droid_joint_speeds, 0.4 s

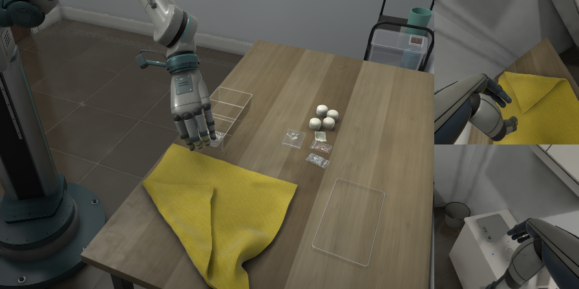R joints 154 18 65 87 84 99 -141, 499 0 354, 0 0 -100, 98 -17 0, 93, tips 15 -10 122, 21 103 119, 4 105 123, -13 105 119, -28 101 98. L joints 160 47 -16 78 -10 -34 -41, 572 569 118, 8 24 -97, -98 19 -3, 27, tips 15 -27 121, 21 -69 123, 4 -69 123, -13 -69 120, -28 -71 108. Torso joints 633. Camera 1244 466 658, -75 17 -63, 21 98 1

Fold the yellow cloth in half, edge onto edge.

[0.00, 0.00, 0.00, 0.00, 0.00, 0.00, 0.00, 0.00, 0.000, 0.000, 0.000, 0.000, 0.000, 0.000, 0.000, 0.000, 0.000, 0.000, 0.000, 0.000, 0.000, 0.000, 0.000, -0.05, -0.02, 0.04, -0.06, 0.00, -0.02, 0.01, 0.71, 0.000, 0.000, 0.000, 0.000, 0.000, 0.000, 0.000, 0.000, 0.000, 0.000, 0.000, 0.000, 0.000, 0.000, 0.000, 0.000]
